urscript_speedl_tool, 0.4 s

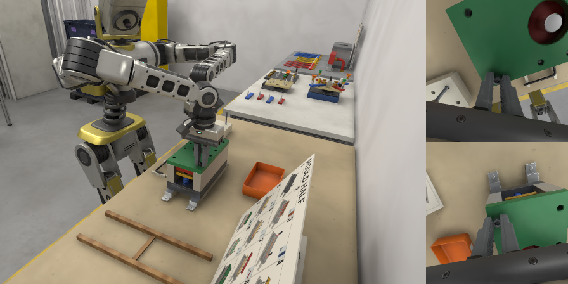R -7 441 692, 0 100 0, -92 0 40, 12. L -19 440 892, 1 100 0, -86 0 -51, 12. Base. Camera 1436, 3 47 88, 100 -6 0

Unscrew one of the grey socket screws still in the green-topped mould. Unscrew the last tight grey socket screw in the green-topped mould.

speedl(in_tool([0.000, -0.001, 0.000, 0.01, 0.00, -2.22]), a=5) # right
rq_move(255) # right
speedl(in_tool([0.000, 0.000, 0.000, 0.01, -0.01, -2.22]), a=5) # left
rq_move(255) # left
set_base([0.000, 0.000, 0.000])
